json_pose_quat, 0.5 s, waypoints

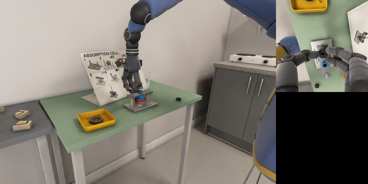R 696 81 97, 0 0 -100, 92 -38 0, 17, tips 0 -19 158, 15 20 160, -15 20 160. Base. Camera 169 646 359, 62 -71 -33, -75 -66 1
{"arm": {"position": [0.696, 0.081, 0.097], "rotation": [0.001, -0.832, -0.555, 0.000], "gripper": 0.017, "thumb": [0.000, -0.019, 0.158], "index": [0.015, 0.020, 0.160], "middle": [-0.015, 0.020, 0.160]}, "base": [0.000, 0.000, 0.000]}

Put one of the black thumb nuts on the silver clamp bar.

{"arm": {"position": [0.696, 0.082, 0.088], "gripper": 0.002, "thumb": [0.000, -0.005, 0.150], "index": [0.015, 0.005, 0.151], "middle": [-0.015, 0.005, 0.151]}}
